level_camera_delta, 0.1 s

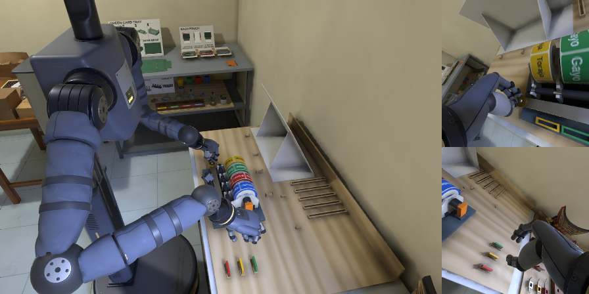R 62 702 475, 0 100 0, 98 0 18, 36, tips 15 21 124, 23 72 125, 6 73 125, -10 40 66, -22 39 60. L -46 815 931, 1 100 1, -65 1 -76, 0, tips 10 -47 120, 25 -54 125, 5 -50 124, -10 -43 56, -22 -42 51. Base. Camera 891, 0 62 79, 100 1 0

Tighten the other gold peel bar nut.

R501501498500500500499t500500500m501501500r500500500l500500500 L502501489498505501500t509479489i495516493m500514492r500500500l500501500 B500500500
